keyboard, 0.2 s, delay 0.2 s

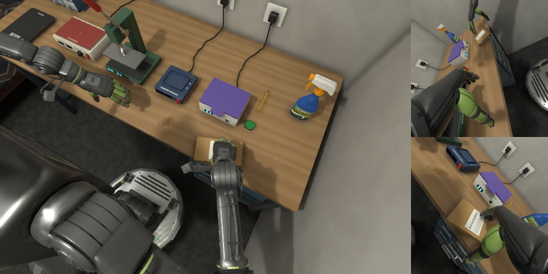R 44 709 202, -2 100 -2, 11 2 99, 96, tips 15 -12 123, 21 106 124, 4 106 125, -13 107 122, -28 103 103. L -354 665 414, 1 100 7, -99 0 15, 96, tips 15 12 123, 21 -106 124, 4 -107 125, -13 -107 122, -28 -104 102. Camera 1545, 0 93 38, 100 0 0

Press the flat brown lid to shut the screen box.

R> d1 s1
